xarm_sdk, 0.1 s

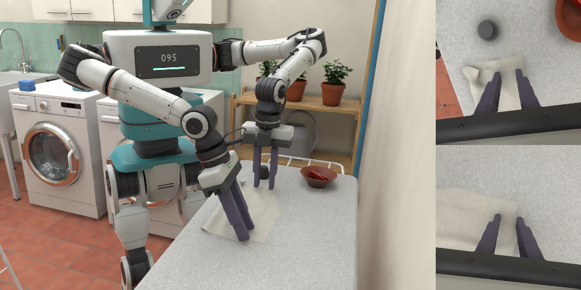R 634 8 897, 27 30 -91, 73 -68 0, 32. L 467 160 905, 0 0 -100, 71 71 0, 29. Camera 1225 -338 1345, -85 40 -35, 42 91 1
right.set_servo_cartesian([633.9, 8.4, 897.0, -179.7, -24.0, 47.0])
right.set_gripper_position(211)
left.set_servo_cartesian([466.5, 160.2, 904.8, 179.8, 0.1, 135.1])
left.set_gripper_position(196)

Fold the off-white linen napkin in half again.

right.set_servo_cartesian([633.9, 8.6, 897.0, -179.8, -24.0, 47.0])
right.set_gripper_position(191)
left.set_servo_cartesian([466.5, 160.2, 905.0, 179.8, 0.1, 135.1])
